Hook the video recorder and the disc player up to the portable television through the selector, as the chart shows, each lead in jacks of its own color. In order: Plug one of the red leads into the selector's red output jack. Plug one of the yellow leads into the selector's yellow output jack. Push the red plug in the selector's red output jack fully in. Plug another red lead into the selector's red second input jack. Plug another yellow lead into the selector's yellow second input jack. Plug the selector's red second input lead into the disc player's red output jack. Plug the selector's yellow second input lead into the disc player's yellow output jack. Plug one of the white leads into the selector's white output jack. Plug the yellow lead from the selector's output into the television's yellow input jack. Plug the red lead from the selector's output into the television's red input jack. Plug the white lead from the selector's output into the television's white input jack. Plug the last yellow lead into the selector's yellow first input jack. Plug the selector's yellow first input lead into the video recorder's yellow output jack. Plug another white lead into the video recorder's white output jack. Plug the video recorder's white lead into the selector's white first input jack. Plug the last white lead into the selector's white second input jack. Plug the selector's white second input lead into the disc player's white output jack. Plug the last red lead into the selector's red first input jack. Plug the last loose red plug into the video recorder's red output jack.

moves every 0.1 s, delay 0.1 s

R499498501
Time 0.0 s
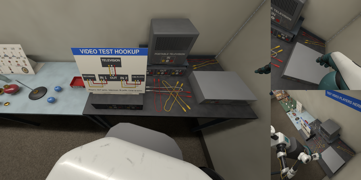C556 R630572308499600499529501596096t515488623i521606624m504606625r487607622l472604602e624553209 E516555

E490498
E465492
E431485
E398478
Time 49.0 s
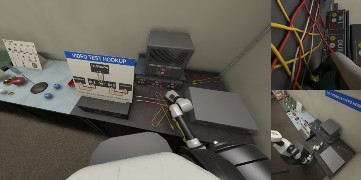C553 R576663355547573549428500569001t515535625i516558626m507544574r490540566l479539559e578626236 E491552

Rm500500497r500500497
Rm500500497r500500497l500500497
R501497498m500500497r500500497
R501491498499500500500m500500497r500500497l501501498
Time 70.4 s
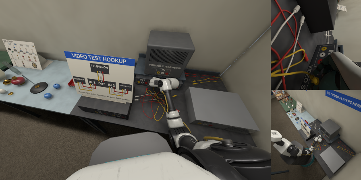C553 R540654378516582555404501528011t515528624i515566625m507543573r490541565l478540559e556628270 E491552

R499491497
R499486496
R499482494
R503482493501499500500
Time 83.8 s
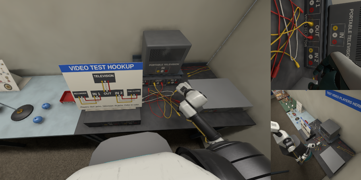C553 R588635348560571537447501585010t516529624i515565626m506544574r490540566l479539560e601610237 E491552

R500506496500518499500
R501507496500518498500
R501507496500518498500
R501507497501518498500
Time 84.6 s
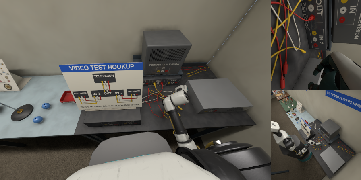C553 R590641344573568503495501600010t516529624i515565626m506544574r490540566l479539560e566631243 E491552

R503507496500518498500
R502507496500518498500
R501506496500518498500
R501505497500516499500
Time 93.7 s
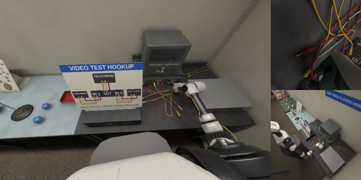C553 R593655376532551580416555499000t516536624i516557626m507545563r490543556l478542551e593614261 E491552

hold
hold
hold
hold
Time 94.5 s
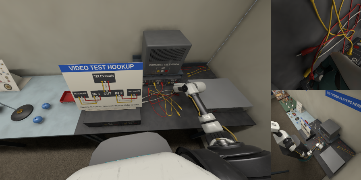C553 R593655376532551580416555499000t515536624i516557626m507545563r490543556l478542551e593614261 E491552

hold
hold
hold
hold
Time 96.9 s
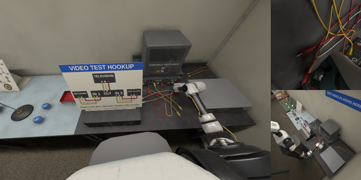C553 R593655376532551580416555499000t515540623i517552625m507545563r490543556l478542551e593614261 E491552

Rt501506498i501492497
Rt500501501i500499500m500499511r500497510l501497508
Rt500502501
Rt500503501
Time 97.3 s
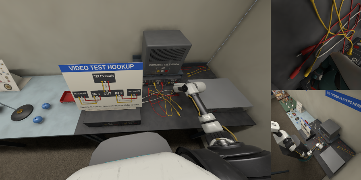C553 R593655376532551580416555499000t515540624i517552625m507544570r490541562l479539556e593614261 E491552

Rt501504499i501496499l500500502
R499498499501501501500t501501499i501498500
R499498498501504503500t500489500i499510501
R500497496500507505500t500477500i498522500
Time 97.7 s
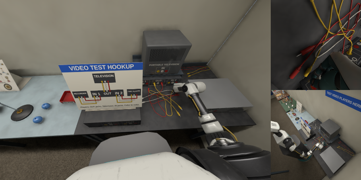C553 R593655376533551580416554500000t515540624i517553626m506544574r490540566l479539559e593614261 E491552

R500495495500510506500t500475500i498526500
R500493494500512507500i499520498
R499493494501514508500i500509498
R499493494501515509500i500502499
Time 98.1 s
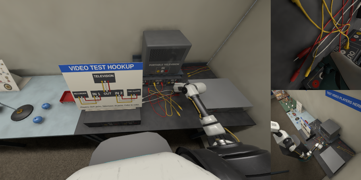C553 R593654374539554574412546512032t515515625i515580626m507544574r490540566l479539559e594614259 E491552

R499494494501515509500
R500494494500515509500
R500493494500515509500
R500493494501515509500
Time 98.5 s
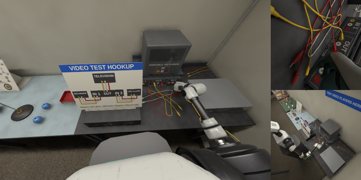C553 R594652372546559566412535531034t515513624i515580625m507544574r490540566l479539559e595614256 E491552

R500493494501515509500
R500494494501515509500
R500494494500515509500
R499494494500514508500
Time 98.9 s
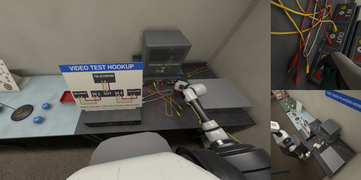C553 R594650369551565556416523550034t515513624i515580625m507544574r490540566l479539559e595614253 E491552

R500494495500512507500
R500495496501510506500
R500495497501507505500
R500497498500505503500
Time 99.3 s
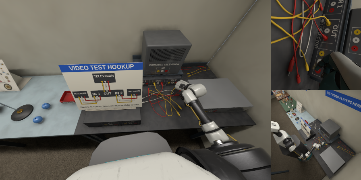C553 R595649367553570548423515563034t515513624i515580625m507544574r490540566l479539559e595614252 E491552

hold
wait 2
Rt500499500i500501500
Rt500494501i500507501
Rt500485501i500516501
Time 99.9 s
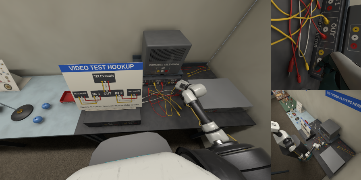C553 R595648367553571546425514565035t515513624i515581625m507544574r490540566l479539559e595614251 E491552

Rt500479499i500520499
Rt500482498i500516497
hold
hold
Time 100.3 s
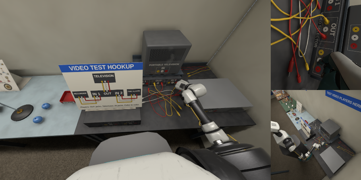C553 R595648367553571546425514565067t515492624i515602625m507544574r490540566l479539559e595614251 E491552

hold
hold
R500500501501502500500t500515501i500489502
R502502503502504501500t500516500
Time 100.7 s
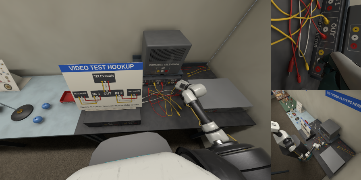C553 R595649367553571546426514565066t515492624i515602625m507544574r490540566l479539559e595615251 E491552

R503504505502506502500t500514497i500487499
R504504506502507502500t500510491i500489492
R505505507503508502500t501511484i500488486
R506505508504509502500t501510486i501489485
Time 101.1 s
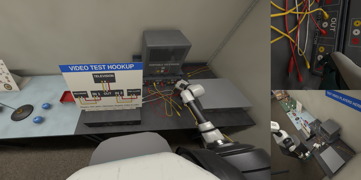C553 R597650369555571544431510571040t515510618i515585620m507544574r490540566l479539559e592617252 E491552

R507507508504509502500t501511491i502490490
R507506508503509502500t501510497i502490496
R507506508503509502500t501511499i501489499
R506507507503509502500t500499500i500499500
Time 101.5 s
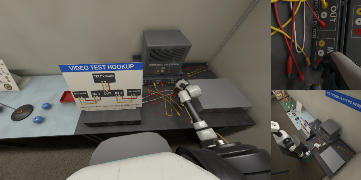C553 R600653372558571540440504580020t517523606i517571608m507544574r490540566l479539559e587620255 E491552

R505508507503507502500t500498500i501496500
R503509506502505501500t500500501i500499500
R501508505t500501499i501493498m500499498r500500499l500500499
R500508503501501500500t500502500i500498500m500499500r500500501l500500501
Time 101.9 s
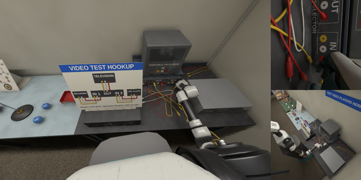C553 R603658375560571537447501585016t517524607i517567608m507544574r490540566l479539559e583622258 E491552

R500506501t500502499i500499500r501500500l500501500
R500504501t501506499i501496499m500500498r500500498l500501498
Rt500501500i500499500m500501500r500501500l500500499
Rt500504499i500497499m500500499r500500499l500500499
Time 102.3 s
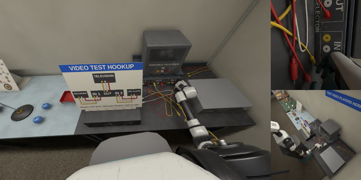C553 R603660376560571537447500585010t517528606i518562607m507543573r490540565l479540558e581623259 E491552

Rt500500501i499503501m500500502r500500501l500500501
Rl500500501
R499498499r500500501
hold
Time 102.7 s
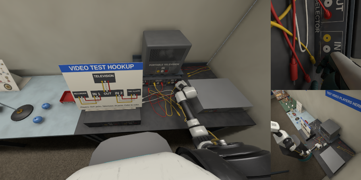C553 R603660376560571537447500585010t517529606i518565608m507543574r490540566l479539559e581623259 E491552

hold
R501502497499498500500t500499500i500501500
R503506495499495501500
R504508494499493501500
R503507494499493501500
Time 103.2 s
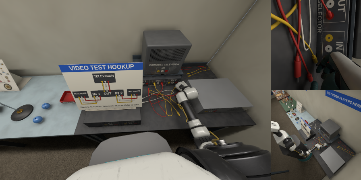C553 R604662375558572539444500583012t517528606i517566608m507543574r490540566l479539559e582622258 E491552

R501504496
hold
R499499500500499500500
hold
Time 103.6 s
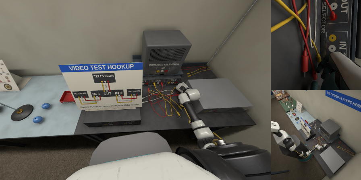C553 R604664374555573541440501580012t517528606i518566608m507543574r490540566l479539559e585621257 E491552

hold
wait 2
R499500499
R499501499
R499502499
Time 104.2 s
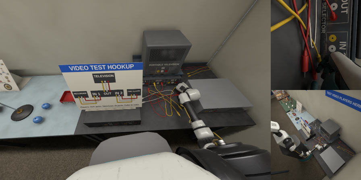C553 R604664374555572542439501579012t517528606i518566608m507543574r490540566l479539559e585621257 E491552

R499502500
R499502500
R498502500
R498502499
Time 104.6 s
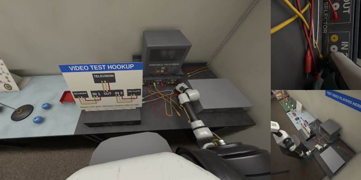C553 R604666374555572542439501579012t517528606i518566608m507543574r490540566l479539559e584621257 E491552

R499498500
hold
hold
hold
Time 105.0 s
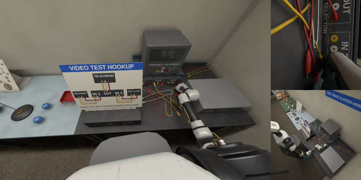C553 R604666374555573542439501579012t517528606i518566607m507543574r490540566l479539559e584621257 E491552

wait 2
Rt501505500i501495500
R499499499
Ri500495500
R499500499t500502500i500495500
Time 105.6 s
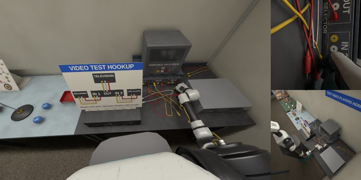C553 R604666374555572542439501579006t518532606i518562608m507543574r490540566l479539559e584621257 E491552

Ri500495500
Rt500502500i501495500
Rt500499500i500499500
Rt500501499i500498499m500500499r500500499l500500499
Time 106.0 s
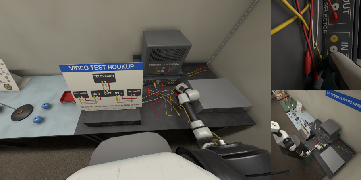C553 R604665374555572542439500579003t517533607i518558608m507543574r490540566l479539559e584621257 E491552

R500500499t501503498i501497498m500500497r500500497l501500497
Rt501504498
Rt501504498i501495498m500500497r500500497l501501497
R499498500t500504499m500500497r500500497
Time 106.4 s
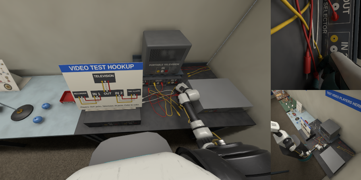C553 R604666374555572542439500579002t518534605i519558607m507543572r490540563l479540556e584621257 E491552

R499495499t500506498i501493497m500500497r500500497l500500498
R500491499t500505498m500500497r500500497l500500498
R499486500500498499500t500503499i500496498m500500497l500500498
R498484501499495497500t500502499i500497498m500500497r500501498l500501498
